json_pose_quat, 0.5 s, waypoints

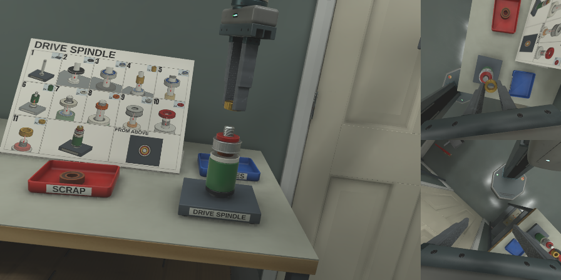R 371 -239 1244, 0 0 -100, 0 100 0, 128. L 544 149 1088, 1 0 -100, 97 -24 1, 34. Base. Camera 79 562 1173, 76 -60 -26, -59 -80 13
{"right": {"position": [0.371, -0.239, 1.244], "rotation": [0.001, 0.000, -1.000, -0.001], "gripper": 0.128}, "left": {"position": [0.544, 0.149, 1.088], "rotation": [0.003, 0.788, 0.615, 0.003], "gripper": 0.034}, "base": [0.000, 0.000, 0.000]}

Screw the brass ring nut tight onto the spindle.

{"right": {"position": [0.372, -0.239, 1.244]}, "left": {"position": [0.533, 0.162, 1.068], "rotation": [-0.001, 0.761, 0.649, -0.001], "gripper": 0.000}}
